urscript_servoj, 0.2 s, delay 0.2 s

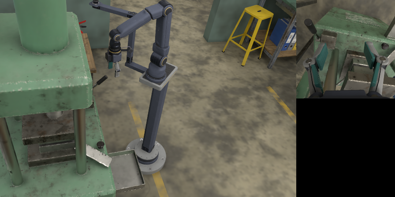R joints 10 -2 -20 117 0 64 -1, 367 -152 1120, 0 1 -100, 49 87 1, 70. Camera 1484 528 2154, -68 -27 -68, -48 87 13
servoj([0.1788, -0.0267, -0.3531, 2.0498, -0.0046, 1.1222, -0.0151])
rq_move(70)

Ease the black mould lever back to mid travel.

servoj([0.3358, 0.1229, -0.4872, 2.1312, 0.0701, 0.9012, -0.1770])
rq_move(103)
